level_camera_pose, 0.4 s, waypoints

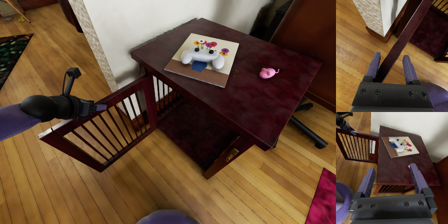R 282 62 85, -55 33 77, 66 -40 64, 68. L -253 384 304, 23 73 64, 94 0 -34, 44. Camera 907, 0 82 58, 100 0 0
R570516271445533577566460564068 L437596326523573564594500466044

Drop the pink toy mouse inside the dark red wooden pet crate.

R570518279445530578572471563068 L437590326523573564594500466068
